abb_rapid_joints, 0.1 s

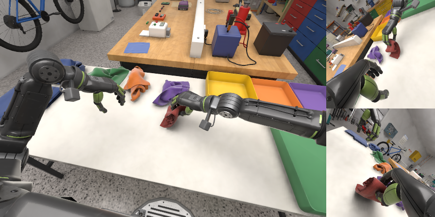R joints 80 36 -98 104 62 -20 19, 486 32 90, 17 34 -92, 41 83 38, 12, tips 16 35 123, 21 62 125, 4 62 125, -13 59 122, -28 60 110. L joints 25 52 0 126 75 -96 -2, 396 266 171, 0 0 -100, -75 66 0, 49, tips 15 -15 125, 21 -79 125, 4 -79 125, -13 -80 122, -28 -81 109. Torso joints 384. Base. Head 11 49. Camera 99 17 550, 64 13 -76, 20 -98 0
T_ROB_R: MoveAbsJ [80.3,36.2,-98.4,104.2,62.3,-19.6,18.6], vmax, fine, tool0;
T_ROB_R: g_MoveTo 11.7;
T_ROB_R: Set_thumb [16.0,35.5,122.6];
T_ROB_R: Set_index [21.4,62.4,124.7];
T_ROB_R: Set_middle [4.0,62.1,124.6];
T_ROB_R: Set_ring [-12.6,59.1,122.2];
T_ROB_R: Set_little [-28.0,60.3,109.6];
T_ROB_L: MoveAbsJ [25.5,51.5,-0.1,126.1,75.3,-95.6,-1.5], vmax, fine, tool0;
T_ROB_L: g_MoveTo 49.2;
T_ROB_L: Set_thumb [14.8,-14.6,124.6];
T_ROB_L: Set_index [20.8,-78.8,125.4];
T_ROB_L: Set_middle [4.1,-78.9,125.4];
T_ROB_L: Set_ring [-12.6,-79.8,121.9];
T_ROB_L: Set_little [-27.7,-81.5,109.3];
Set_torso [384.3];
Set_base [0.0,0.0,0.0];
Set_head [11.4,49.0];

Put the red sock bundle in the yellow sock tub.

T_ROB_R: MoveAbsJ [82.6,36.9,-96.0,105.5,62.1,-24.8,22.4], vmax, fine, tool0;
T_ROB_R: g_MoveTo 0.1;
T_ROB_R: Set_thumb [16.7,43.8,119.8];
T_ROB_R: Set_index [21.1,56.7,123.0];
T_ROB_R: Set_middle [4.2,59.8,123.7];
T_ROB_R: Set_ring [-12.5,58.3,121.9];
T_ROB_L: g_MoveTo 49.0;
T_ROB_L: Set_thumb [14.9,-14.4,124.6];
T_ROB_L: Set_index [20.8,-79.0,125.4];
T_ROB_L: Set_middle [4.1,-78.6,125.4];
T_ROB_L: Set_ring [-12.6,-79.2,122.0];
T_ROB_L: Set_little [-27.6,-81.2,109.2];
Set_base [0.0,-0.1,0.0];
